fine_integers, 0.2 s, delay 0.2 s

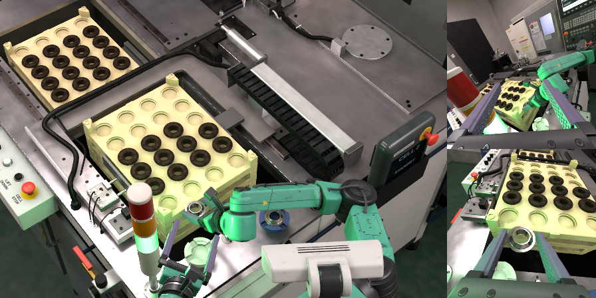R 560 -72 123, 80 1 -60, 2 -100 0, 55. L 372 61 372, 63 -77 -12, -76 -58 -31, 80. Camera -296 513 1686, 49 -38 -79, -62 -79 0
55997,-7213,12294,-28042,-220,-13977,5531,37171,6094,37186,17435,-11864,17947,8000

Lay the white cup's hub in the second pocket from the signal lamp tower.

62749,-11212,13064,-27868,-463,-14081,4300,37167,6071,37187,17428,-11876,17955,8000
